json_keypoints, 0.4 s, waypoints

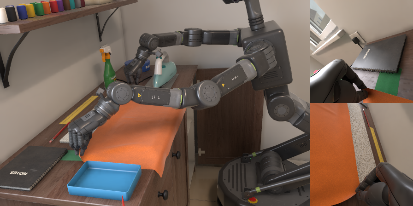R 643 174 846, 7 -14 -99, 64 77 -6, 0, tips 11 44 125, 18 51 126, 6 45 63, -10 43 56, -22 41 51. L 648 746 837, 19 20 -96, -67 -69 -28, 0, tips 13 -38 125, 17 -49 125, 6 -45 63, -10 -42 56, -22 -42 51. Camera 195 1443 1301, 25 -89 -38, -97 -24 -7
{"right": {"points": [634.7, 190.5, 964.2, 636.3, 166.3, 846.2, 649.0, 181.6, 844.9], "thumb": [10.7, 43.6, 124.6], "index": [18.1, 51.0, 125.6], "middle": [6.3, 44.9, 62.7], "ring": [-9.7, 42.8, 55.8], "little": [-21.8, 41.5, 51.1]}, "left": {"points": [624.8, 722.4, 951.8, 641.3, 739.5, 833.7, 654.6, 753.3, 839.3], "thumb": [13.5, -38.0, 125.2], "index": [17.0, -48.9, 124.9], "middle": [6.3, -44.8, 62.8], "ring": [-9.8, -42.5, 56.1], "little": [-21.9, -41.8, 51.2]}}

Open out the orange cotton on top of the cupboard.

{"right": {"points": [634.1, 188.7, 964.0, 635.7, 164.4, 846.1, 648.5, 179.7, 844.8], "thumb": [16.5, 62.9, 117.8], "index": [19.9, 31.5, 117.2], "ring": [-9.8, 43.1, 55.7], "little": [-21.4, 41.5, 51.1]}, "left": {"points": [624.7, 721.1, 951.1, 641.0, 738.0, 833.0, 654.7, 752.0, 838.6], "thumb": [16.7, -59.4, 116.8], "index": [20.8, -30.2, 116.2], "middle": [6.3, -44.2, 63.4], "ring": [-9.8, -42.7, 55.9], "little": [-21.0, -40.5, 52.4]}}
